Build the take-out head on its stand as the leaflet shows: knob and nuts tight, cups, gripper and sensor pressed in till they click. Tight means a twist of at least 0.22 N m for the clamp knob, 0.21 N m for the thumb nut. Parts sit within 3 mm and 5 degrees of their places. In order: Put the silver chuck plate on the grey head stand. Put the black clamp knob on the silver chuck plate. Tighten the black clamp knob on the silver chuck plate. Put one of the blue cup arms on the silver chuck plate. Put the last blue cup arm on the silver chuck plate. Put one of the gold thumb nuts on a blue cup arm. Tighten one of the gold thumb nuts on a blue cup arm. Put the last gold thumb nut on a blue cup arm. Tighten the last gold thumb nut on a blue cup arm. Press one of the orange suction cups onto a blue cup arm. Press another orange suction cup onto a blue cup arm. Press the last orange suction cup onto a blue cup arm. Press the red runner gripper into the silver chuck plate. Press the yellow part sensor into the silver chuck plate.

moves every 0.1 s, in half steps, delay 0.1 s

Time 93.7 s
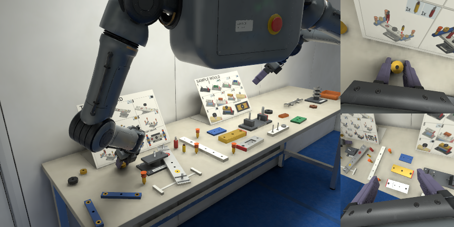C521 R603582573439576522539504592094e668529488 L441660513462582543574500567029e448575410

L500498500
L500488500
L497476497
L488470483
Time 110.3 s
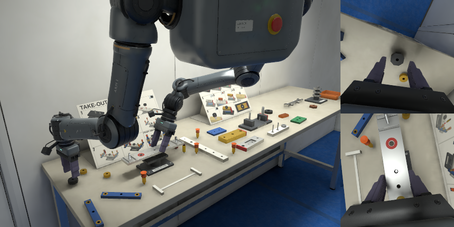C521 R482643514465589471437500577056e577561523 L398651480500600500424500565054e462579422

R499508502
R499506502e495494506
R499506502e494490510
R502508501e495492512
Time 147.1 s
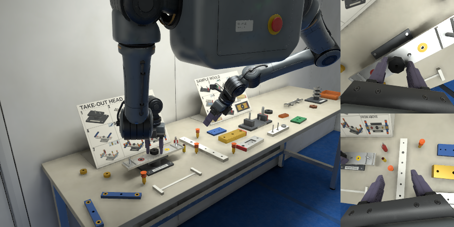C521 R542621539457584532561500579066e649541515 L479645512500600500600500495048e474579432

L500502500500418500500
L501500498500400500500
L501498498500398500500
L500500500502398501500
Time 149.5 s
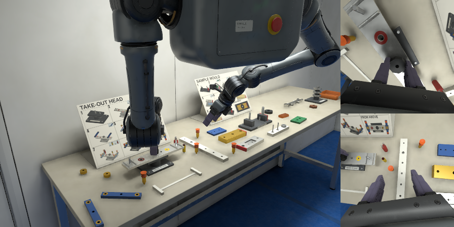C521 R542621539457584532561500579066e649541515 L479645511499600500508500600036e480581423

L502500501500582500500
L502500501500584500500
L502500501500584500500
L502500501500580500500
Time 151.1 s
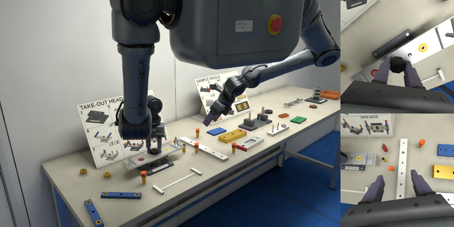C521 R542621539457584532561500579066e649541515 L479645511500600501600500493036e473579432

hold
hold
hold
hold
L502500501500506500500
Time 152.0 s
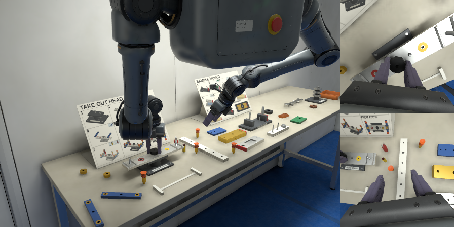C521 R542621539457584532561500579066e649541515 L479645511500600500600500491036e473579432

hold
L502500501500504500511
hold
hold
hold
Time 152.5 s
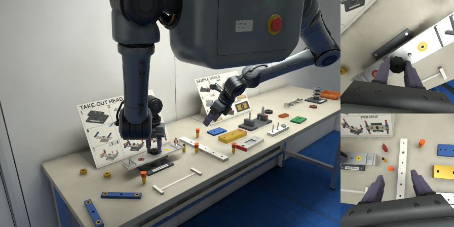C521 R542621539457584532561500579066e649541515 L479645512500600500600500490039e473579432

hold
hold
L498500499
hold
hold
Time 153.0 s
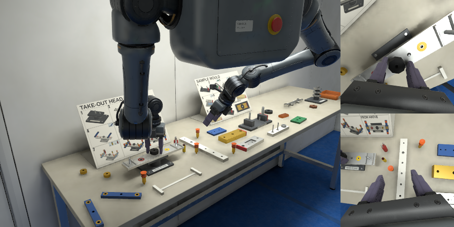C521 R542621539457584532561500579066e649541515 L479645512500600500599500489047e473579432

hold
hold
L500500497
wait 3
R509480502500504500500 L500482500500498500500
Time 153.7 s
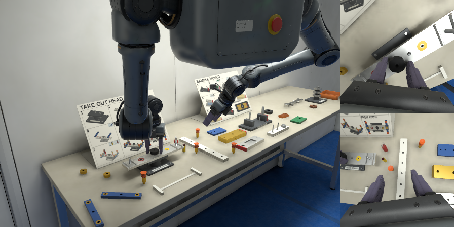C521 R542621539457584532561500579066e649541515 L479645511500600500599500489047e473579432

R523460506498510499500 L498462493502494501494e560508485
R561456514498528499500 L495452475502476507500e568510455
R594464518498544499500 L484452447501458514500e551510433
R601484519500548497500 L478464427505442519500
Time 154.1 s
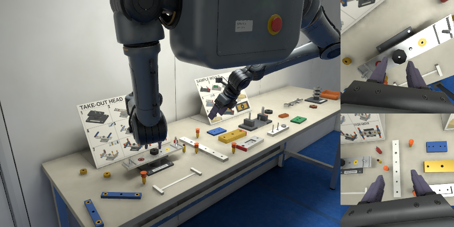C521 R552613541463585538572501569066e653534515 L478637507496600501600504502045e484581428

R589504522501544498500 L473480420508432525500
R557520513500528500500 L468492416511430525500
R529526506500514500500 L471498416515432523500
R510516501 L472500414519432524500
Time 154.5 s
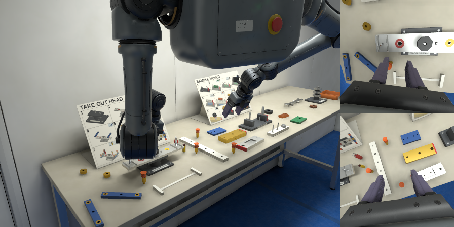C521 R568615545475585546588500547066e660523513 L472633490478598502584518551041e478582407

R503506500 L471502416523432522500
L473504417525432520500
L473510420527434520500
L475530424530440520500
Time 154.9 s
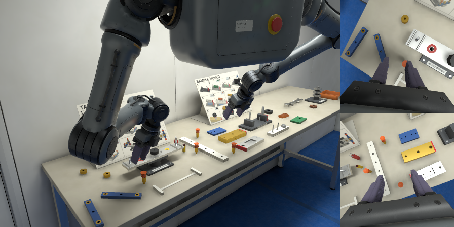C521 R569616545476585547589500546066e660523512 L466633471460592503544516589041e454575392

L474548431527446517500
L476562451519462511500
L486568473512478507500
L489556488506488505500
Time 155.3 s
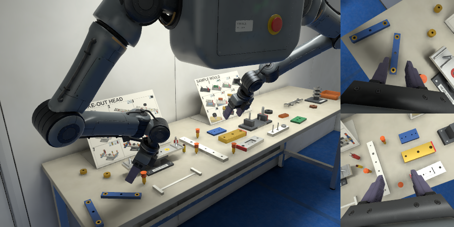C521 R569616544476585547589500546066e660523512 L460644457448585504510502599041e433564397

L497538495
L500518497
hold
hold
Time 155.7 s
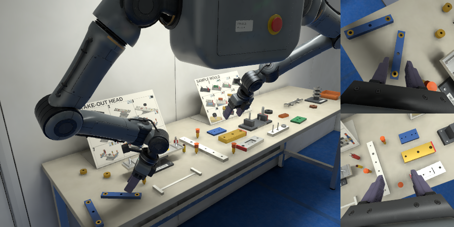C521 R569616545476585547589500546066e660523512 L459651456447584504506500600041e430563405

hold
L502510501500500497500
L499520502
L496526502
L496528502
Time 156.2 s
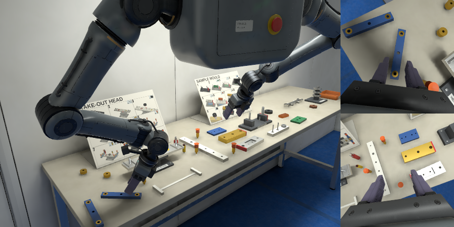C521 R569616545476585547589500546066e660523512 L459654456448585503506500600041e429563407

L497524500
L497520500
L497514500
L497508500500500500460
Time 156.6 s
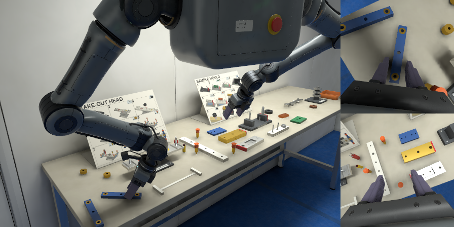C521 R569616545476585547589500546066e660523512 L458659457448585503506500600041e429563412

L500504500
hold
hold
hold
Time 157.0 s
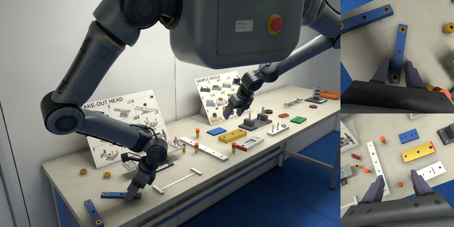C521 R569616545476585547589500546066e660523512 L458660457448585503506500600041e429563413

hold
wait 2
L498498499
L498486499
L502470501
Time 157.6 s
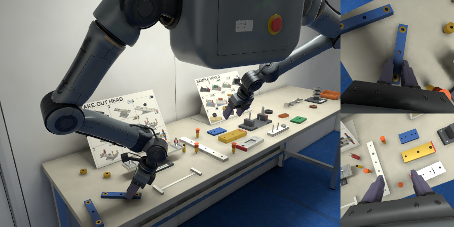C521 R569616545476585547589500546066e660523512 L458660457448585503506500600023e429563413

L506448505500502500500
L511426512498506499500
L521414531500512497500
L536414554500516497500
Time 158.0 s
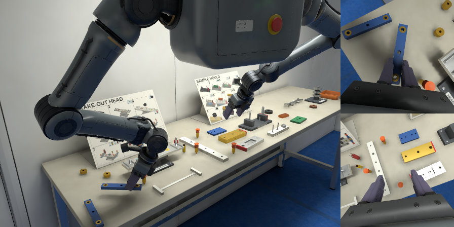C521 R569616545476585547589500546066e660523512 L459649458449586504508501600023e430564403

L551428576500524497500
L562450588500530497500
L569468599501532498500
L570478603501532498500
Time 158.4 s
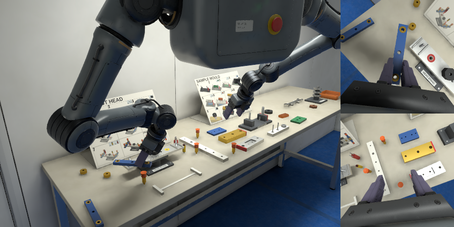C521 R569616545476585547589500546066e660523512 L470634473453587512526501597023e441570401

L572484601501534498500
L571484599501534498500
L571484599502534501500
L572486601502534501500
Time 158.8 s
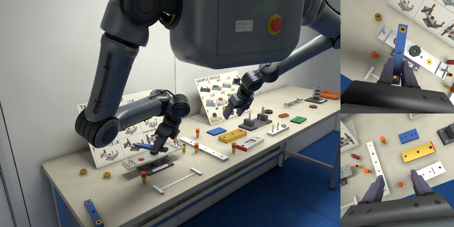C521 R569616545476585547589500546066e660524512 L486630495458588524550500587023e451576420

L570492600503534503500
L568500596503534503500
L558518580503528503500
L544532560502520501500
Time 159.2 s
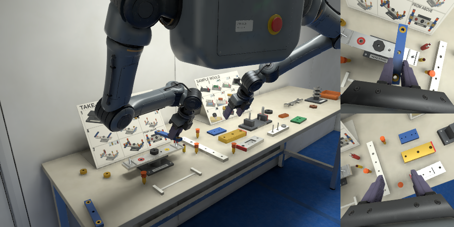C521 R569616545476585547589500546066e660524512 L501628517464586536571500571023e457572444

L523536532503512500500
L508532512
L500520500
hold
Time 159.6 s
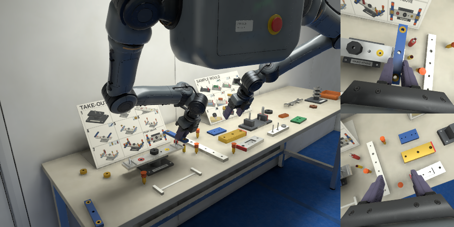C521 R569616545476585547589500546066e660524512 L508635526467585541577500563023e458565458

hold
hold
L500502500
L498506499499502502500
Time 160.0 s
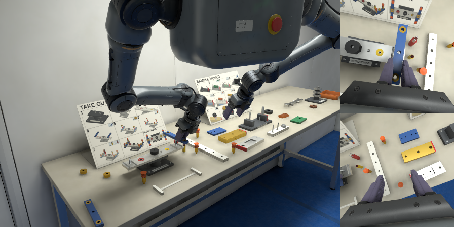C521 R569616545476585547589500546066e660523512 L508636526467585541577500563023e458564458

L498508499
L501510498502500501500
L501510498
L500510500
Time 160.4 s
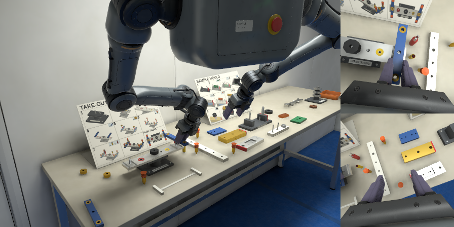C521 R569616545476585547589500546066e660523512 L508638526467585541578500563023e458564459

L500510500
L500510500
L500510500
L500510500
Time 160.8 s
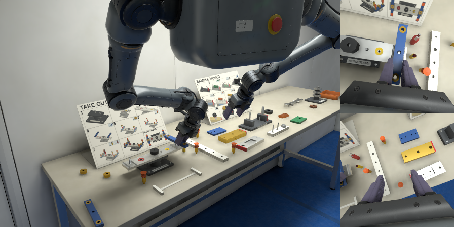C521 R569616545476585547589500546066e660523512 L508641526467585541578500563023e458563460

L500510500
L500510500
L500510500
L500510500
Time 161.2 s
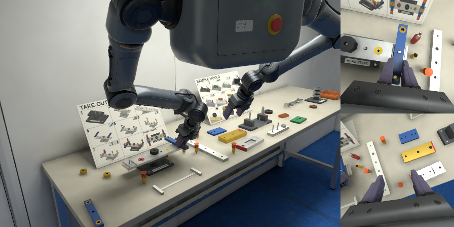C521 R569616545476585547589500546066e660523512 L508643526467585541578500563023e458562461

L500508500
L500506500
L500506500
L500504500
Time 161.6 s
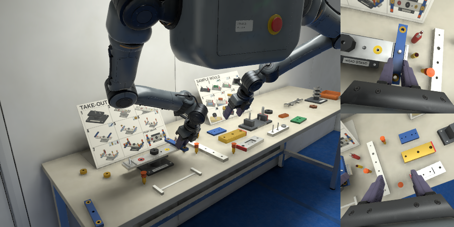C521 R569616545476585547589500546066e660523512 L508645526467585541578500563023e459562462

L500504500
L500506500
L500500500
hold
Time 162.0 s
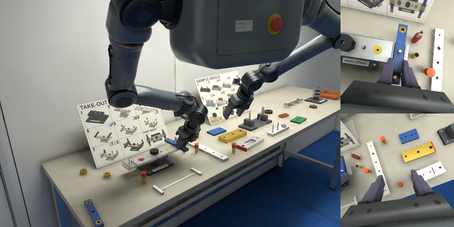C521 R569616545476585547589500546066e660523512 L508645526466585541578500563023e459562462

hold
hold
hold
hold
L500500500500500500511
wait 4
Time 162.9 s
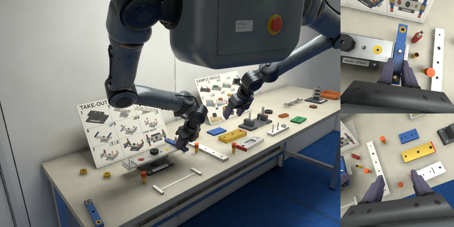C521 R569616545476585547589500546066e660523512 L508645526467585541578500563024e459562462

hold
L500498500
L499484494501496498500
L494470482504490495507
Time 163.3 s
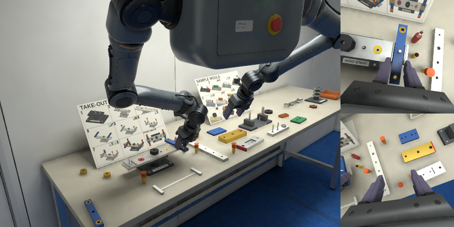C521 R569616545476585547589500546066e660523512 L508645526467585541578500563034e459562462

L475470455510472485500
L454476430518452476500
L440490413524440471500
L436498408527434468500
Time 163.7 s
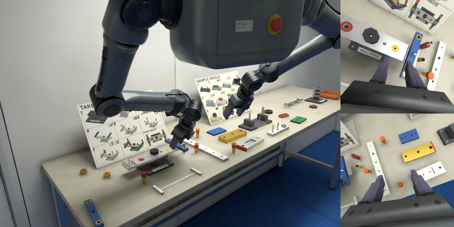C521 R569616544476585546589500546066e660523512 L501638514468585541557483581041e450566451

L433502408527432465500
L433506408527432465500
L435506409525432466500
L435506409525432466500
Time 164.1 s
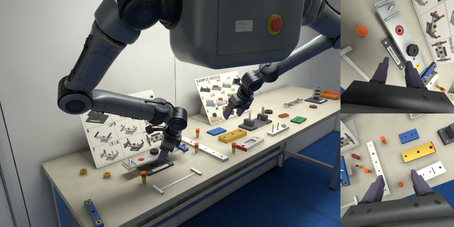C521 R569616545476585547589500546066e660523512 L486639494469585542502457590041e429558439

L438506412524434465500
L438506415523438467500
L453504435518454476500
L473502464509472486500
